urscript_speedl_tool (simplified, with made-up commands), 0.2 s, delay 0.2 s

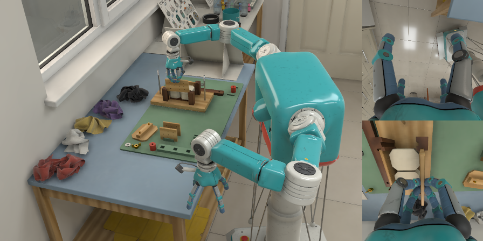R -85 1061 1891, 5 100 -2, -91 4 -41, 9, tips 0 -11 122, 10 0 122, 0 10 123, -12 0 122. L 28 1007 1024, 0 100 0, -54 0 84, 126, tips 0 73 123, 73 0 123, 0 -73 123, -73 0 123. Base. Camera 1224, -3 57 82, 100 6 0

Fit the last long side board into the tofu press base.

right: speedl(in_tool([0.007, -0.003, 0.009, -0.02, -0.08, 0.00]), a=5)
right: rq_move(255)
right: set_thumb([0.000, 0.000, 0.000])
right: set_index([0.000, 0.000, 0.000])
right: set_middle([0.000, 0.000, 0.000])
right: set_ring([0.000, 0.000, 0.000])
left: speedl(in_tool([0.000, 0.000, 0.000, 0.00, 0.00, 0.00]), a=5)
left: rq_move(0)
left: set_thumb([0.000, 0.000, 0.000])
left: set_index([0.000, 0.000, 0.000])
left: set_middle([0.000, 0.000, 0.000])
left: set_ring([0.000, 0.000, 0.000])
set_base([0.000, 0.000, 0.00])
